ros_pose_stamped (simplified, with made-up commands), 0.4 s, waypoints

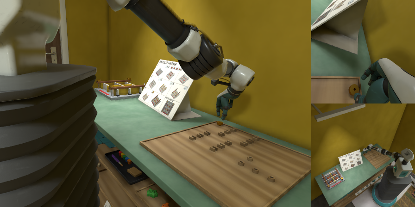R 472 -610 835, 0 1 -100, 99 10 0, 21, tips 15 22 124, 15 72 125, 7 43 74, -10 41 66, -21 39 59. Base. Camera -422 -314 1126, 96 1 -27, 2 -100 5
pose: {position: {x: 0.4723, y: -0.6104, z: 0.8354}, orientation: {x: -0.670, y: -0.743, z: -0.005, w: 0.003}}
gripper: {position: 0.0212}
thumb: {thumb_x: 0.0154, thumb_y: 0.0216, thumb_z: 0.1239}
index: {index_x: 0.0150, index_y: 0.0723, index_z: 0.1251}
middle: {middle_x: 0.0066, middle_y: 0.0434, middle_z: 0.0742}
ring: {ring_x: -0.0096, ring_y: 0.0405, ring_z: 0.0659}
little: {little_x: -0.0212, little_y: 0.0388, little_z: 0.0593}
base: {forward: 0.0000, left: 0.0000, turn_left: 0.000}

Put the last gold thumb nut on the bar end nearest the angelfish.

pose: {position: {x: 0.4721, y: -0.6104, z: 0.8254}, orientation: {x: -0.670, y: -0.742, z: -0.002, w: 0.001}}
gripper: {position: 0.0215}
thumb: {thumb_x: 0.0153, thumb_y: 0.0217, thumb_z: 0.1239}
index: {index_x: 0.0150, index_y: 0.0721, index_z: 0.1251}
middle: {middle_x: 0.0065, middle_y: 0.0433, middle_z: 0.0738}
ring: {ring_x: -0.0096, ring_y: 0.0405, ring_z: 0.0660}
little: {little_x: -0.0209, little_y: 0.0388, little_z: 0.0589}
base: {forward: -0.0001, left: 0.0000, turn_left: 0.000}
